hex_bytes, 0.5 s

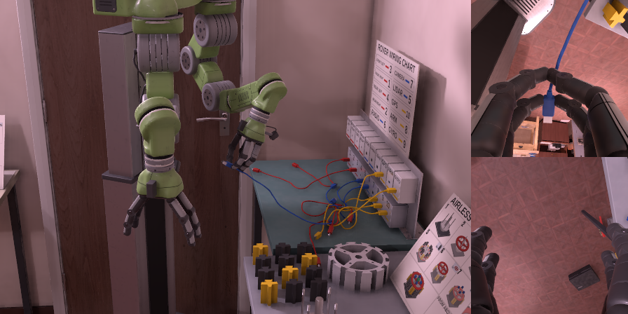R -153 622 1141, 0 100 0, 96 0 -29, 126, tips 18 -74 147, 18 74 147, -18 74 147, -18 -74 147. L 12 681 1666, -39 91 -18, 42 0 -91, 0, tips 18 2 147, 18 -7 148, -18 -13 147, -18 12 147. Base. Camera 918, 0 37 93, 100 -1 0

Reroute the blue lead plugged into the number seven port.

8008008008008008000008008008008008008008008008008008008007AD9FC77678F7C0717FFF800800800800800800800800800800800800800800800
